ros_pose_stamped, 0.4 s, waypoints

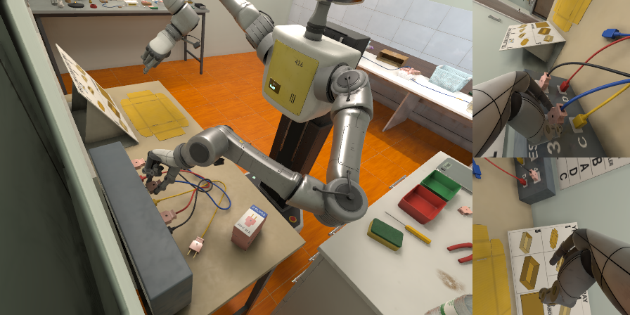R 517 -359 253, 31 -46 -83, 82 57 -1, 30, tips 13 19 134, 16 83 135, 7 47 80, -11 43 71. L 701 110 134, 51 4 -86, -12 99 -2, 15, tips 15 -30 134, 16 -72 135, 7 -49 67, -12 -47 60. Base. Camera 834 571 686, -50 -54 -67, -81 57 14
right_pose: {position: {x: 0.5165, y: -0.3591, z: 0.2534}, orientation: {x: 0.443, y: 0.848, z: -0.139, w: 0.255}}
right_gripper: {position: 0.0295}
right_thumb: {thumb_x: 0.0134, thumb_y: 0.0190, thumb_z: 0.1339}
right_index: {index_x: 0.0163, index_y: 0.0827, index_z: 0.1353}
right_middle: {middle_x: 0.0072, middle_y: 0.0467, middle_z: 0.0797}
right_ring: {ring_x: -0.0111, ring_y: 0.0433, ring_z: 0.0709}
left_pose: {position: {x: 0.7010, y: 0.1096, z: 0.1336}, orientation: {x: -0.059, y: 0.962, z: 0.005, w: 0.268}}
left_gripper: {position: 0.0145}
left_thumb: {thumb_x: 0.0152, thumb_y: -0.0300, thumb_z: 0.1336}
left_index: {index_x: 0.0161, index_y: -0.0721, index_z: 0.1348}
left_middle: {middle_x: 0.0073, middle_y: -0.0493, middle_z: 0.0671}
left_ring: {ring_x: -0.0116, ring_y: -0.0470, ring_z: 0.0602}
base: {forward: 0.0000, left: 0.0000, turn_left: 0.000}

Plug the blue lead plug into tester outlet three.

right_gripper: {position: 0.0297}
right_thumb: {thumb_x: 0.0135, thumb_y: 0.0190, thumb_z: 0.1339}
right_index: {index_x: 0.0162, index_y: 0.0825, index_z: 0.1353}
right_middle: {middle_x: 0.0072, middle_y: 0.0467, middle_z: 0.0798}
right_ring: {ring_x: -0.0111, ring_y: 0.0438, ring_z: 0.0705}
left_pose: {position: {x: 0.7110, y: 0.1109, z: 0.1327}, orientation: {x: -0.059, y: 0.961, z: 0.004, w: 0.269}}
left_gripper: {position: 0.0004}
left_thumb: {thumb_x: 0.0192, thumb_y: -0.0710, thumb_z: 0.1147}
left_index: {index_x: 0.0241, index_y: -0.0323, index_z: 0.1149}
left_middle: {middle_x: 0.0073, middle_y: -0.0493, middle_z: 0.0664}
left_ring: {ring_x: -0.0115, ring_y: -0.0470, ring_z: 0.0603}
